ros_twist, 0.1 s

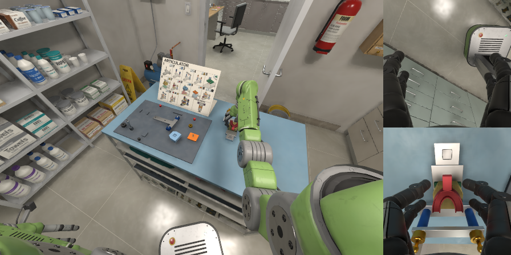R 597 -355 69, 2 -1 -100, 53 84 0, 48, tips 19 -32 147, 18 32 147, -18 46 146, -18 -45 147. L 202 462 86, 0 0 -100, 0 -100 0, 126, tips 18 74 147, 18 -74 147, -18 -74 147, -18 74 147. Base. Head -10 50. Camera 109 -13 698, 63 -11 -77, -17 -98 0

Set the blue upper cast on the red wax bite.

right_twist: {linear: {x: 0.000, y: 0.000, z: 0.000}, angular: {x: 0.00, y: 0.00, z: 0.00}}
right_gripper: {position: 0.062}
right_thumb: {thumb_x: 0.000, thumb_y: 0.000, thumb_z: 0.000}
right_index: {index_x: 0.000, index_y: 0.000, index_z: 0.000}
right_middle: {middle_x: 0.000, middle_y: -0.015, middle_z: 0.002}
right_ring: {ring_x: 0.000, ring_y: 0.015, ring_z: 0.002}
left_twist: {linear: {x: 0.000, y: 0.000, z: 0.000}, angular: {x: 0.00, y: 0.00, z: 0.00}}
left_gripper: {position: 0.126}
left_thumb: {thumb_x: 0.000, thumb_y: 0.000, thumb_z: 0.000}
left_index: {index_x: 0.000, index_y: 0.000, index_z: 0.000}
left_middle: {middle_x: 0.000, middle_y: 0.000, middle_z: 0.000}
left_ring: {ring_x: 0.000, ring_y: 0.000, ring_z: 0.000}
cmd_vel: {linear: {x: 0.000, y: 0.000}, angular: {z: 0.00}}
head: {pan: 0.00, tilt: 0.00}
